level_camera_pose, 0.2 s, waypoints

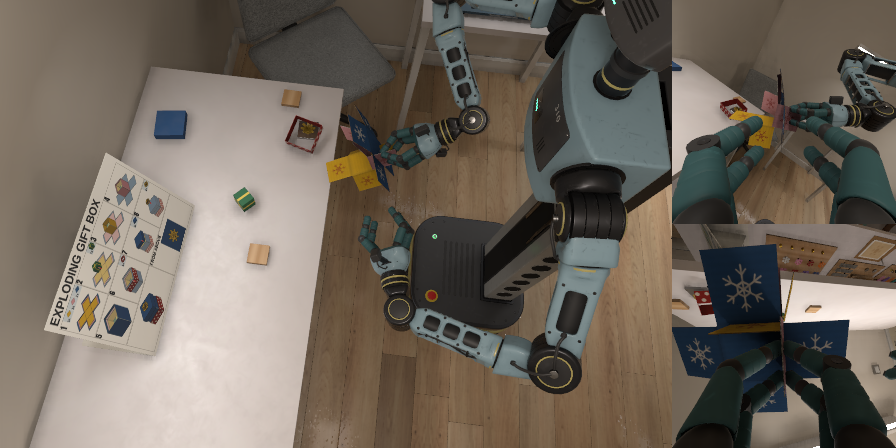R 156 1096 618, -85 51 -14, 12 -8 -99, 0, tips 19 -6 130, 19 5 130, -19 7 129, -19 -4 130. L 133 1061 431, -12 7 99, 85 -51 14, 44, tips 18 30 131, 19 -30 131, -19 -30 131, -19 30 131. Base. Camera 2118, 2 93 37, 100 -2 0
R539774405415551486512492401000t500500500i500500500m500500500r500500500 L533765358488507599585449514044t500500500i500500500m500500500r500500500 B500500500

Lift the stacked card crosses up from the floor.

R539774404t500519490i500471480m500473482r500528480 L533765358488507599585449514045t500501500m500499500 B503499499
